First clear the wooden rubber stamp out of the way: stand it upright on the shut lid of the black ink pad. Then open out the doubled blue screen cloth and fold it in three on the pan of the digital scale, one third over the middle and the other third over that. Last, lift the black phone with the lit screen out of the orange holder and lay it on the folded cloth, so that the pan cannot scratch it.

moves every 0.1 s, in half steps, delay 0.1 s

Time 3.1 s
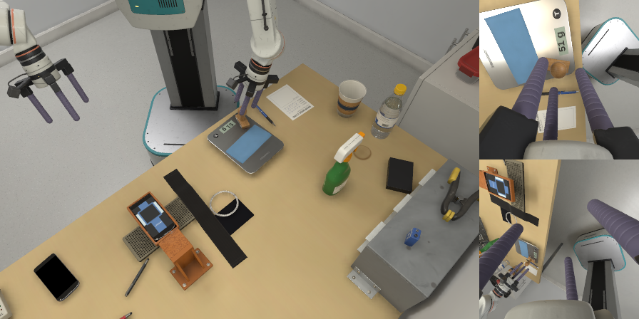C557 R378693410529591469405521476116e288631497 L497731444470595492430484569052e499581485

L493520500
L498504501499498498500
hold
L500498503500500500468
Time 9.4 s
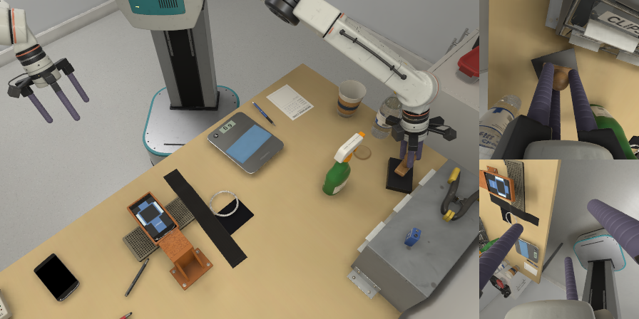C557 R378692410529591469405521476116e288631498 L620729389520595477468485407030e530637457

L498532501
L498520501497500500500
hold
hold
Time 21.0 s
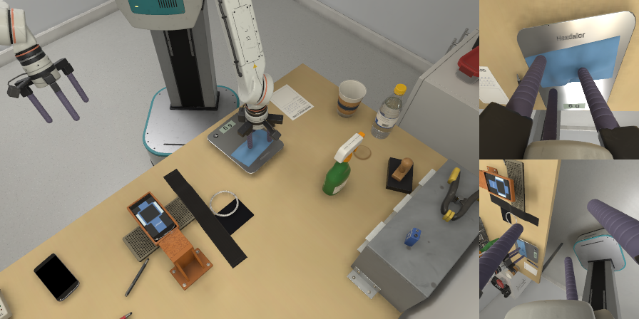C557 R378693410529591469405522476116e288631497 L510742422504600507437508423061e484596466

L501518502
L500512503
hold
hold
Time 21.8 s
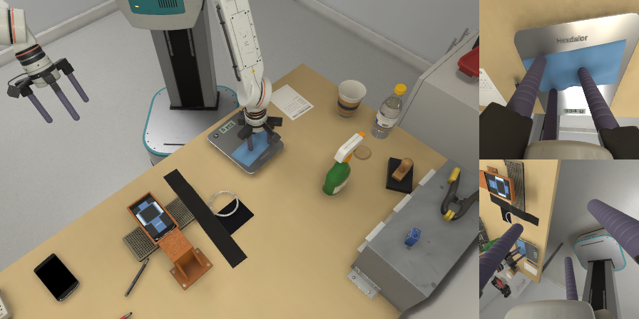C557 R378692410529591469405522476116e288631497 L510745422506600507437509423048e482598465

L504502492503500498493
L507500495508500497500
L505500497511500495490
L504498495519500492500
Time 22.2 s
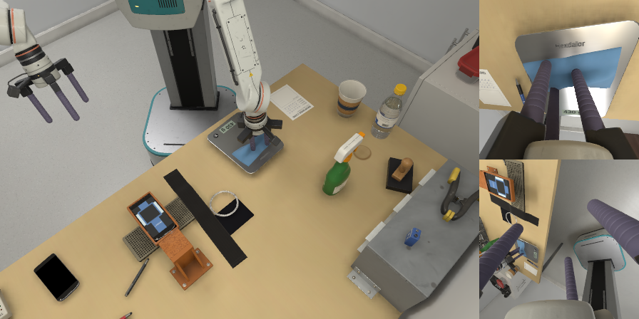C557 R378693410529591469405521476116e288631497 L511745420509599512437515424031e479601463

L505496497526500489493
L505498494530500486500
L505498494528500485497
L505498497524500485500
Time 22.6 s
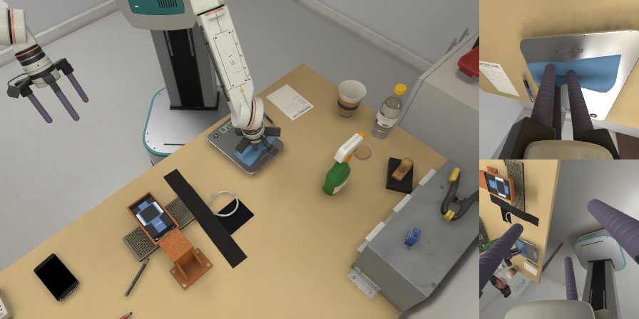C557 R378693410529591469405522476116e288631497 L511744418517594529439533428021e473608458

L504498499517500490500
L503498500
hold
L501500502500500500500
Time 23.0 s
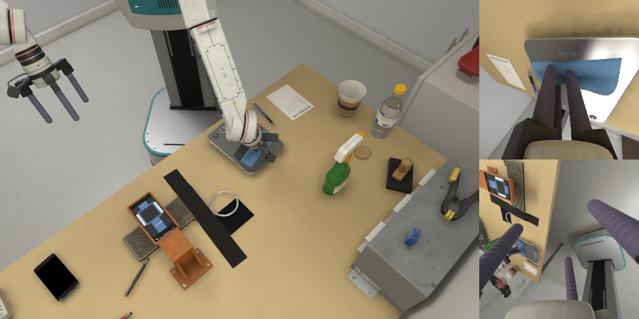C557 R378693410529591469405522476116e288631497 L512743418522589539442544432021e469615455

hold
hold
L501500502502498503500
L501500502506498508500
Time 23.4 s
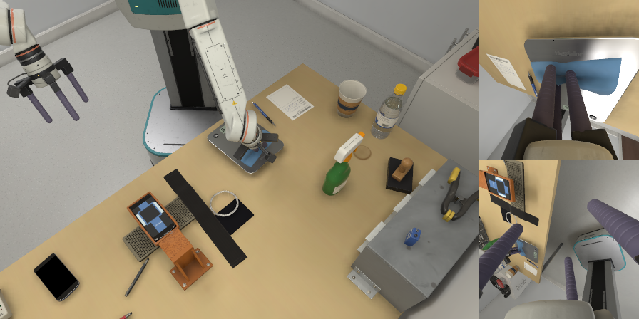C557 R378693410529591469405522476116e288631497 L512743418522589540442545432021e469615455

L502500503506498508500
L502500503505498507500
hold
L501500502501500502500
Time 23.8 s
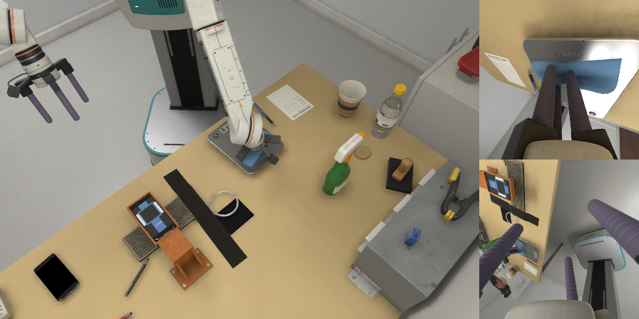C557 R378693410529591469405522476116e288631497 L512743418517589543441544433021e473616454

hold
hold
L501500502501498504500
L500500503503498510500
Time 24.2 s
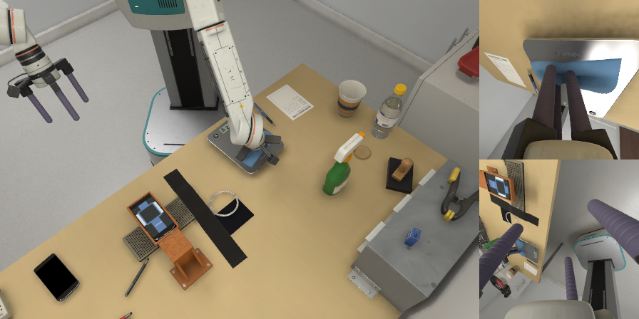C557 R378693410529591469405522476116e288631497 L512743418516589543440544433021e473616454

L501500504502498516500
L501500502503496518500
L501500502503496515500
L501500502503498510500
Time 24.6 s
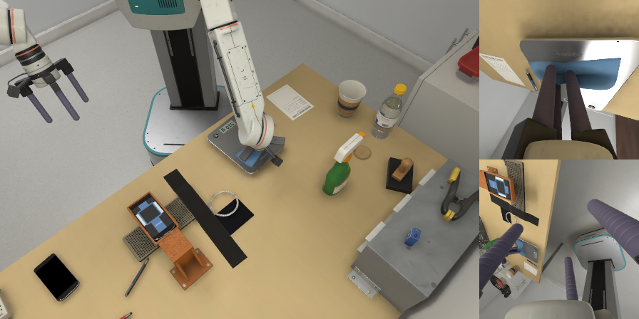C557 R378692410529591469405522476116e288631497 L512743418506589546438539432021e481616453

L500500503499498506500
hold
L500500503500500500500
hold
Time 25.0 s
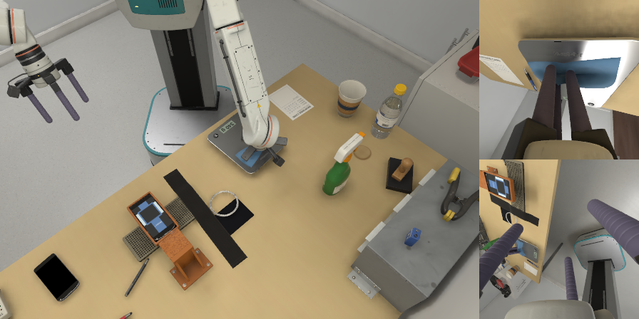C557 R378693410529591469405522476116e288631497 L511743418502589545437536431021e484616453

hold
L501502504493500500506
L499502508484500502517
L498502511476500500500
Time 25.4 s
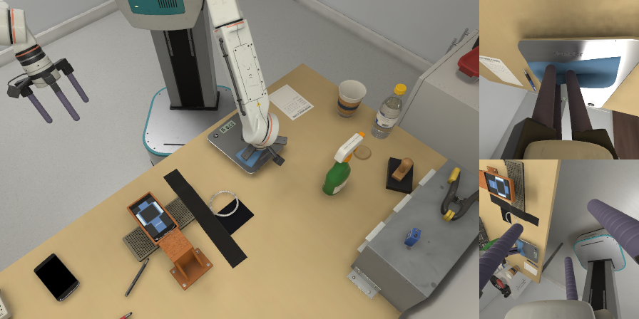C557 R378692410529591469405522476116e288631497 L511742418502591540437533430037e484612455

L498508511470500502512
L498506514472500503500
L498508514477500502514
L496506515480500502500
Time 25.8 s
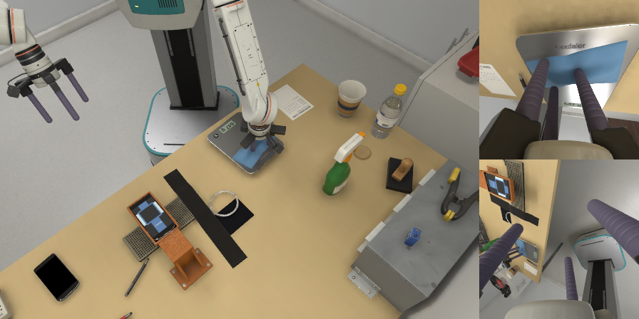C557 R378693410529591469405522476116e288631497 L510743420501598521437517424061e484602461

L494508516481500504510
L495506513483500504500
L498504511488500504500
L499502508494500502500
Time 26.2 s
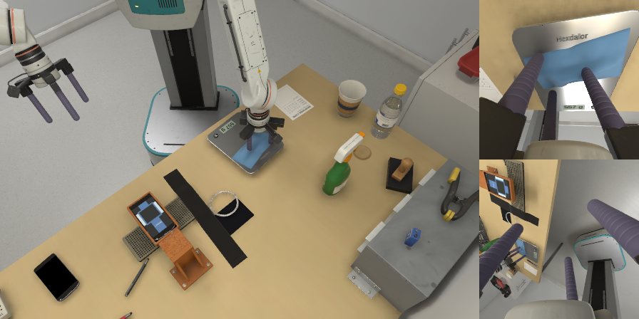C557 R378693410529591469405522476116e288631497 L509744423499600509437506423071e487598465

hold
hold
hold
L501492502500500500497
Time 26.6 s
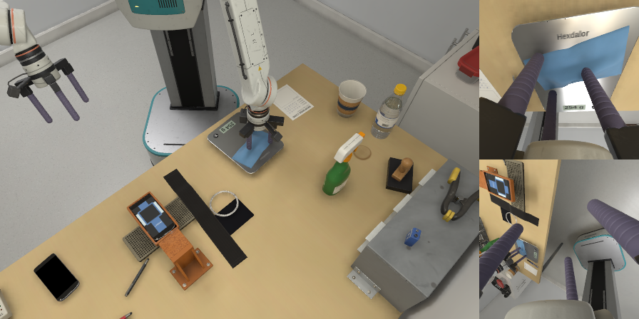C557 R378693410529591469405522476116e288631497 L509744423499600507437505423071e488597466

L502486499500498500500
L501488492502490496486
L501494487503484493481
L500500490503488493500
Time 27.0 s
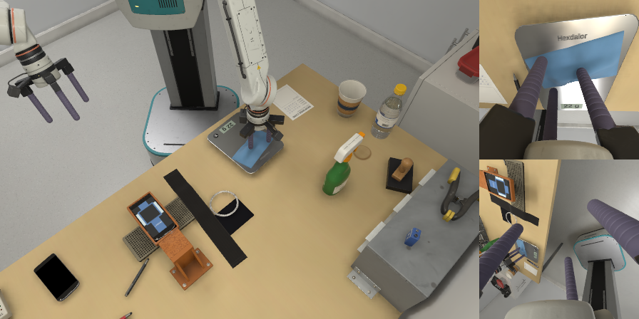C557 R378692410529591469405521476116e288631497 L509742421501600508442507419052e484597465

L503504493501492494500
L503510498
L503512500499498498492
L502508499500500497500
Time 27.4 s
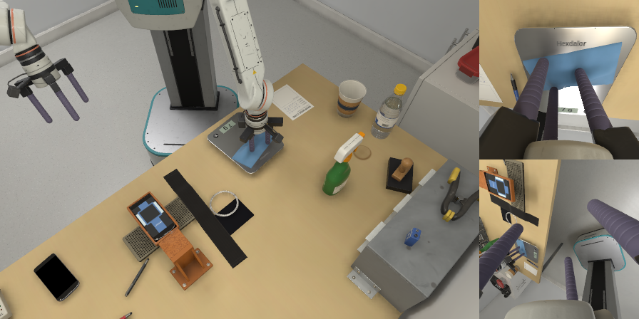C557 R378693410529591469405522476116e288631497 L510745420504600509446509417044e482599464

L502500496505500497495
L504500495508500497500
L505500497509500496494
L505500497514500492500
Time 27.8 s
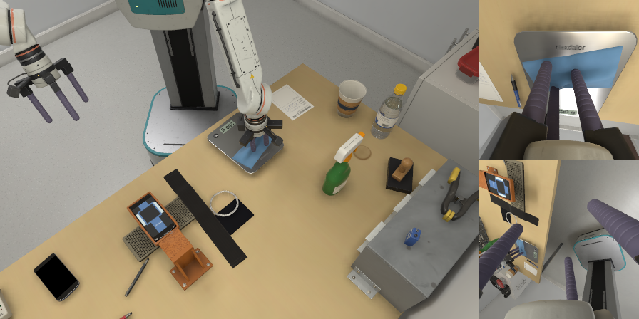C557 R378693410529591469405522476116e288631497 L510744419507599513446515417033e478602462

L503498498520500490493
L505498497525500490500
L505498497526500489497
L504498499520500490500
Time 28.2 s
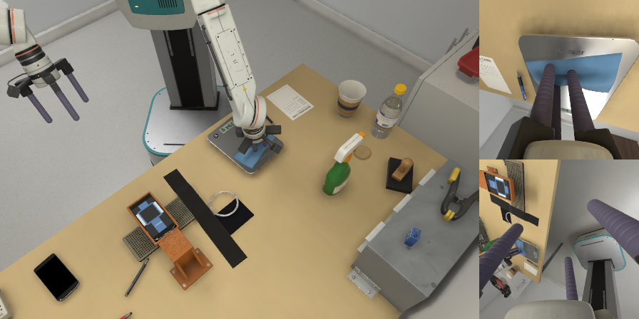C557 R378693410529591469405522476116e288631497 L511744418514594530448533421022e471610457

L503498500513500493500
hold
L502500503502500499500
hold
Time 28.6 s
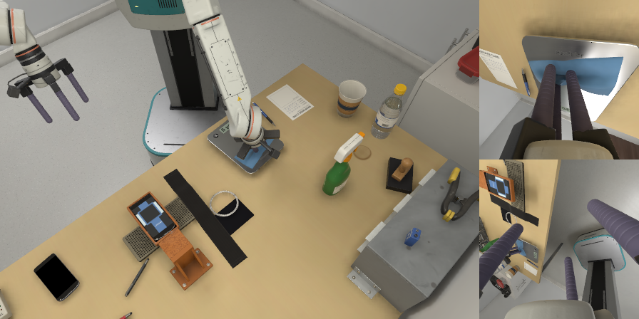C557 R378693410529591469405522476116e288631497 L511744418517592535449539423023e470613456

hold
L500502503493500505506e498498501
L501502504486500508513e503484508
L499504508480500510500
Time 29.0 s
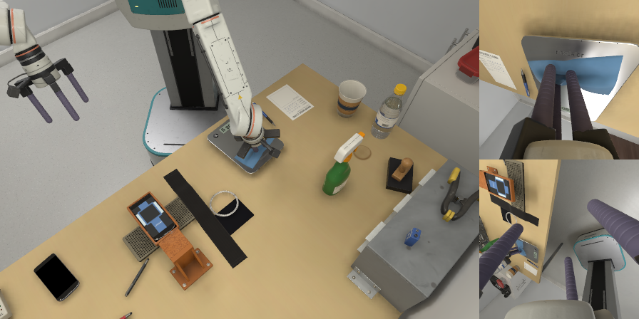C557 R378693410529591469405522476116e288631497 L511744418515594531448534422026e470611457

L497504510474500511521
L497506510475500513500
L495506511479500512510
L495504511484500509500
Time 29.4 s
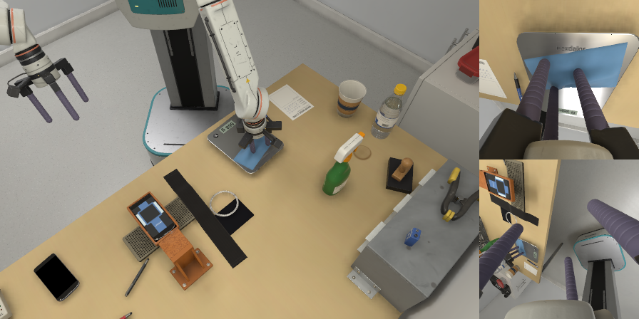C557 R378693410529591469405522476116e288631497 L510744420507599513446515417056e476602462

L495502511487500507500
L499486508493500507500
L500472503497502507496
L499472498499508506500
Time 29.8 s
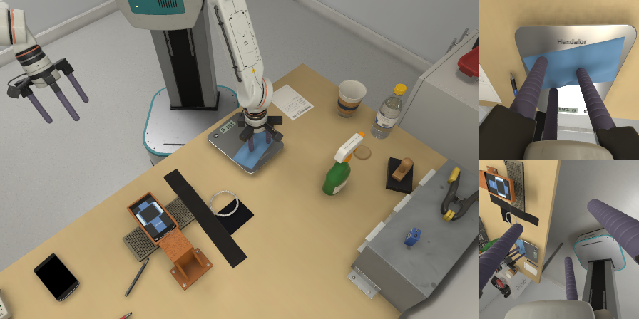C557 R378693410529591469405522476116e288631497 L509742421502600507445507417056e481597466

L499478496500514503486
L500484493498522504500
L499488488495532503490
L500490490494536502500
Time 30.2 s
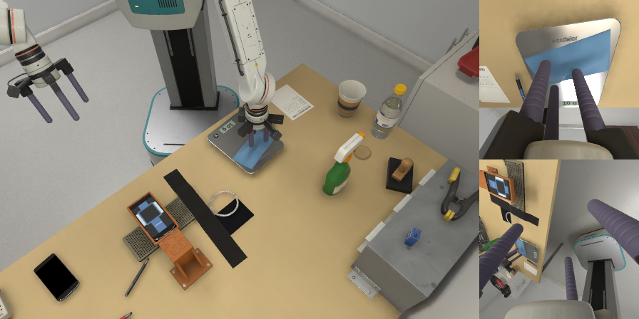C557 R378693410529591469405522476116e288631497 L509738419501600505431504427033e485594468

L500490490496534501491
L499490488497534502500
L499490488495532503496
L499492491494526502500
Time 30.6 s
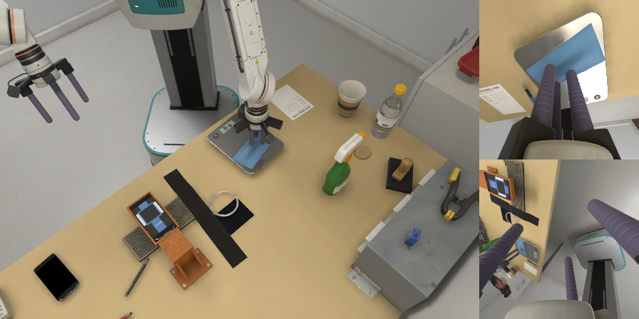C557 R378693410529591469405522476116e288631497 L509736416500600501415501448020e490592470

L499494496496518501500
hold
L501498502500502500500
L501498502
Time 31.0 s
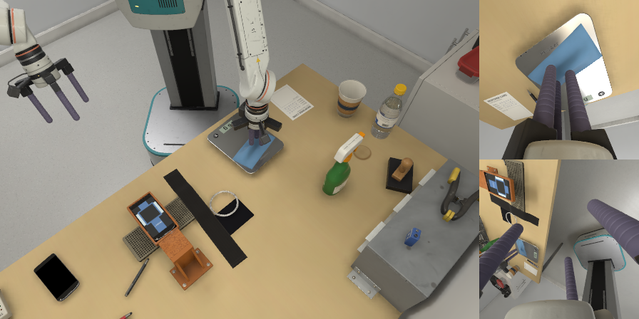C557 R378693410529591469405522476116e288631497 L508736415500600500411500455020e491592470

hold
hold
L498500504501494494500
L496502505500488490497
L496506508500482483500
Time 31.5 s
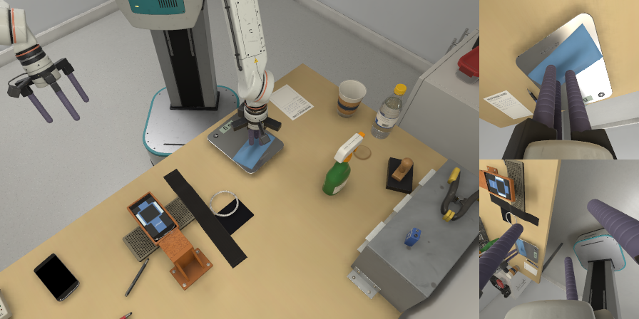C557 R378692410529591469405521476116e288631497 L508736415504600500413503451020e486592470

L495506511501478477500
L493506510501476474500
L493506510501478477500
L497504507501486487500e457520494
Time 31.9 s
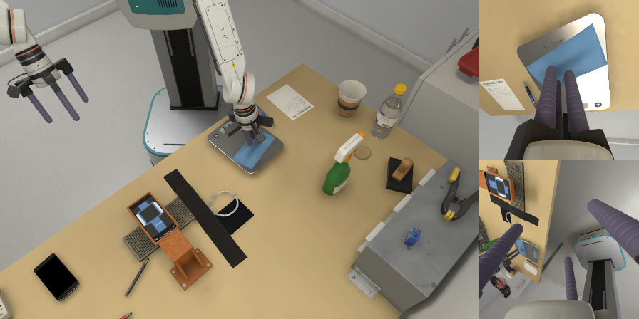C557 R378693410529591469405522476116e288631497 L506738417521598503425518437017e465597468

L503500505501496494500e509502496
Le530494498
Le535494497
Le535494497
